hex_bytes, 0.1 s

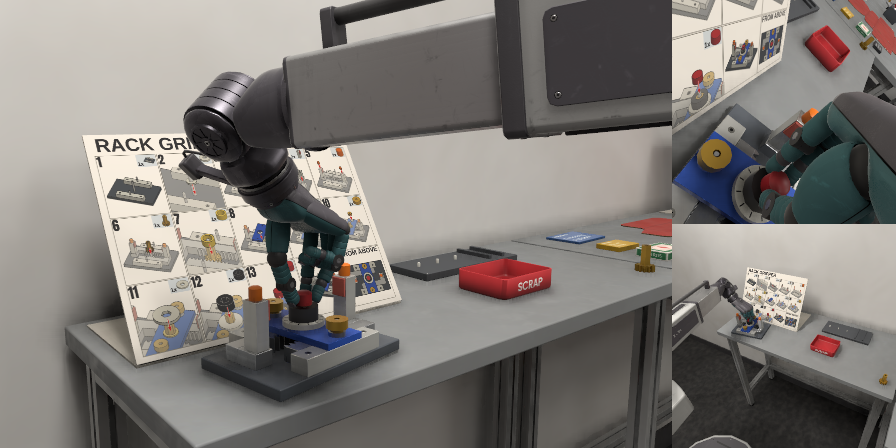R -40 195 706, 0 100 0, 67 0 74, 12, tips 16 33 122, 23 60 122, 6 60 123, -8 29 70, -16 30 61. Camera 280, 0 16 99, 100 1 0

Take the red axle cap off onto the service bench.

8018017F9800800800FE98008008008008008008008008008017FC7F2800800800
